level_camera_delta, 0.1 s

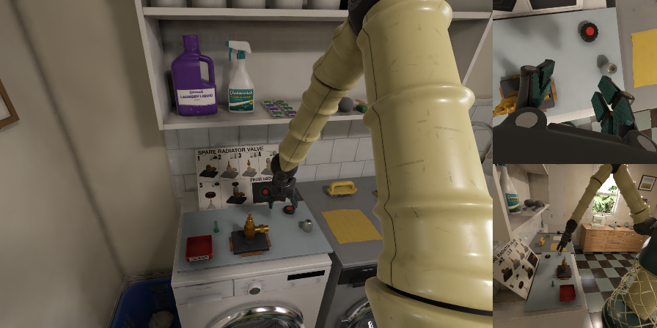R 142 578 724, 10 93 34, 96 0 -28, 73. Camera 760, 0 48 87, 100 0 0

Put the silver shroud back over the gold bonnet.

R512507504505498498500
